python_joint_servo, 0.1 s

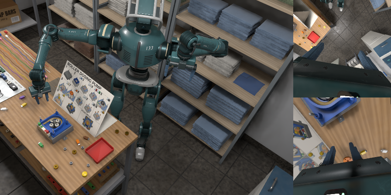R joints 99 86 -115 94 -91 73 -33, 379 -517 976, 0 -1 -100, 66 -75 0, 44. L joints 141 41 -103 85 128 -115 48, 397 232 1390, 0 0 -100, 0 100 0, 110. Torso joints 497. Base. Camera 1362 120 2206, -69 -1 -72, -15 98 12
right.servo_j([1.720, 1.498, -2.008, 1.642, -1.586, 1.282, -0.579])
right.gripper.move(0.044)
left.servo_j([2.469, 0.724, -1.789, 1.484, 2.227, -2.004, 0.835])
left.gripper.move(0.110)
torso.move(0.497)
base.move(0.000, 0.000, 0.000)

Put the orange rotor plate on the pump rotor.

right.servo_j([1.679, 1.635, -2.011, 1.636, -1.606, 1.240, -0.563])
right.gripper.move(0.074)
